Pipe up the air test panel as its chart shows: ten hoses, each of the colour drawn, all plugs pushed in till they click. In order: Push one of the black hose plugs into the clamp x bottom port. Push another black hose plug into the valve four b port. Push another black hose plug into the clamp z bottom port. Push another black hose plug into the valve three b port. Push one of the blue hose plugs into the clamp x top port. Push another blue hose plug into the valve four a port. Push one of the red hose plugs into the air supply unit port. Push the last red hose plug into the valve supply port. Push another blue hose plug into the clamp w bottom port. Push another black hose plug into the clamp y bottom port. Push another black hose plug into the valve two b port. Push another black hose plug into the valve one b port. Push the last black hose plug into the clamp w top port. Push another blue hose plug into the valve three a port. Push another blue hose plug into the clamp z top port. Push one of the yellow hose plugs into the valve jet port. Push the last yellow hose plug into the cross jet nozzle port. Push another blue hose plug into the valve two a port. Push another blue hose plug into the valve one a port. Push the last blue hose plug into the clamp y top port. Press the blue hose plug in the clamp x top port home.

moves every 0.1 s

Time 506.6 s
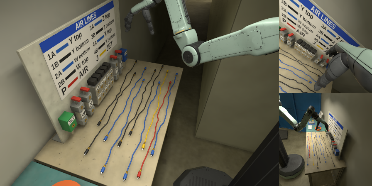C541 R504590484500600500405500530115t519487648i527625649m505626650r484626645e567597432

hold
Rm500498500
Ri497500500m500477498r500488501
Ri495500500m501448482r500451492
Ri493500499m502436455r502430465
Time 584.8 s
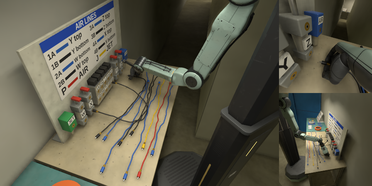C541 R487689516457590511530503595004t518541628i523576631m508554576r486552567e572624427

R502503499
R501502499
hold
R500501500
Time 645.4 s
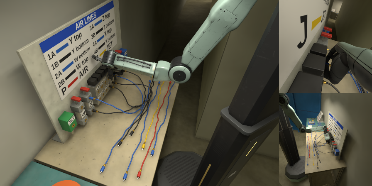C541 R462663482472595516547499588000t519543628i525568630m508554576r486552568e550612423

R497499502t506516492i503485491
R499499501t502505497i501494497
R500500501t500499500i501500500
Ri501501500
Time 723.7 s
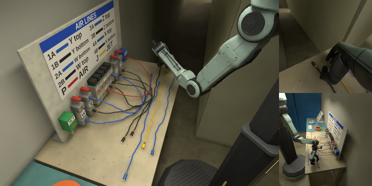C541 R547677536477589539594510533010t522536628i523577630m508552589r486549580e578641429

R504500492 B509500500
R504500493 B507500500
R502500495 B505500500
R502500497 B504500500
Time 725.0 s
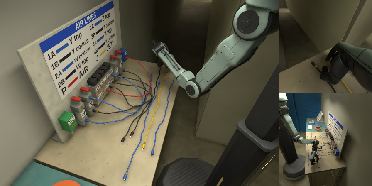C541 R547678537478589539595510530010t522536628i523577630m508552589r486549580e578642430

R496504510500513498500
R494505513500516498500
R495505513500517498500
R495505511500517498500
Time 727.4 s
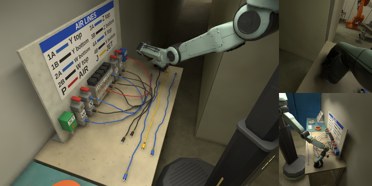C541 R544690549510589544596503472001t523540628i525569630m508552589r486549580e554613462

Rt501511494i501491494m500500497r500500497
R500501500t502518489i503483489m500499496r500500496
R500490501t503520489i504482489
R499476501t502519491i503482491m500500496r500500497
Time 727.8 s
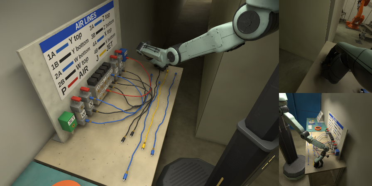C541 R544689550510590543596503472000t523542627i525568629m508552586r486549576e555614461

R497465498500499500500t501515493i502486493m500500496r500500497
R495461495499498500500t501514494i502487494m500500496r500500497
R487461489499495500500t502516491i503485491m500500496r500501497
R477465481499491499500t503518490i504483490m500500496r500501497
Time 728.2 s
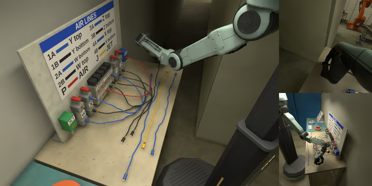C541 R542674548508590543597503475000t522542628i525568630m508552582r486549573e556619456

R470473474499488499500t503521488i504481488m500500496r500501497
R467482471499486499500m500501497r500501497
R466488468499485499500t503522488i505480488r500501497
R466490466499484499500m500502499r500501498
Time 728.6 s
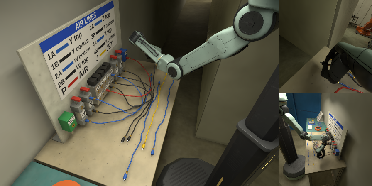C541 R526663534499591542600502497000t523543628i525568630m508553577r486551569e554626445

R466490466499484500500
R465490465499484500500
R464491467499484499500
R463492469498484499500
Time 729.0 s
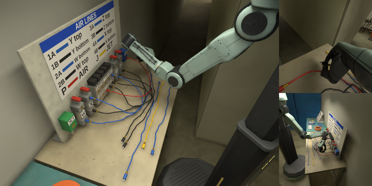C541 R511659519490591540598501522000t523543628i525568630m508554576r486551568e553631434

R464493469498484499500
R466494466499483499500
R469495462499483500500
R472497460498483500500t502518490i504483490m500500499r500501499
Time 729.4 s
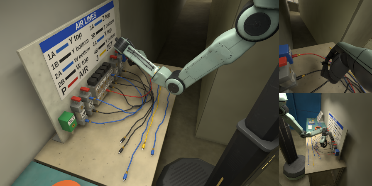C541 R495656503482592534589501546000t523543628i525568630m508554576r486551568e551633425

R476498458498482499500
R480497456499482499500t502520489i504481489
R484497456499483499500t503522487i505479487
R486497457499483499500
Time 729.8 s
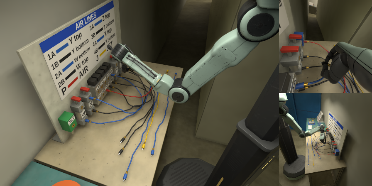C541 R486654483475593527573500568000t523543628i525568630m508554575r486552567e554637415

R486498457499482499500
R486499456499482499500
R484501456499483499500
R483504456499483499500
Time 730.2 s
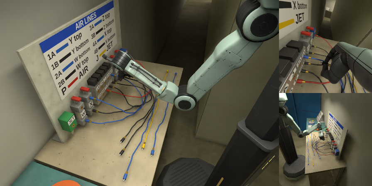C541 R479654462471594519552499586000t523543628i525568630m508554575r486552567e559641407

R480511461499483499500t502520489i504481488
R478522468499485499500t503521488
R478534479499490499500t503522487i505479486
R481543492499495500500
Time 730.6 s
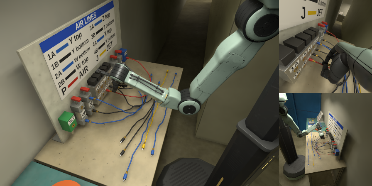C541 R470663448470595512532499595000t523543628i525568630m508554575r486552567e561642402

R486541500499498501500
R492533503
R496521503
hold
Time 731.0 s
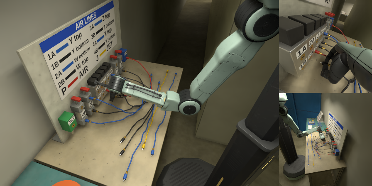C541 R465678447469595510530499595000t523543628i525568630m508554575r486552567e561642402

hold
R500500501t503518490i504483489
Rt502514493i503486492m500501498r500501499
Rt501510495i502490495
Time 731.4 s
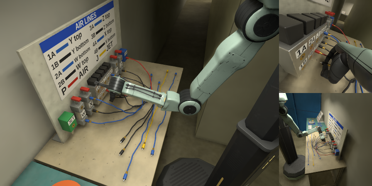C541 R465678448469594510530500595000t523542629i525568630m508554575r486552566e562642402

Rm499500500
Rm500499501r500499501
hold
hold
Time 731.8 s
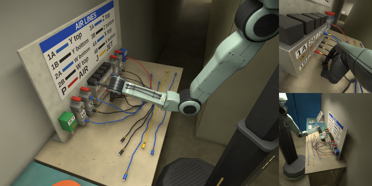C541 R465678448469594510531500595000t522542629i525568630m508554575r486552567e562642402

hold
hold
hold
R493498502501504501500
